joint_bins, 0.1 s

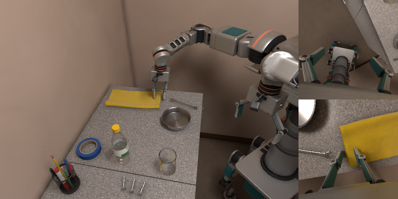R joints 85 83 -83 102 -129 109 -64, 474 -574 37, 5 -5 -100, 75 -65 7, 40. L joints 117 10 -89 99 -102 112 -127, 419 -15 211, 0 0 -100, 0 -100 0, 144. Torso joints 282. Camera 991 261 817, -36 -68 -64, -85 52 -7

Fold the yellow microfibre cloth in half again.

127 128 128 128 128 126 129 71 128 128 128 128 128 128 128 255 128
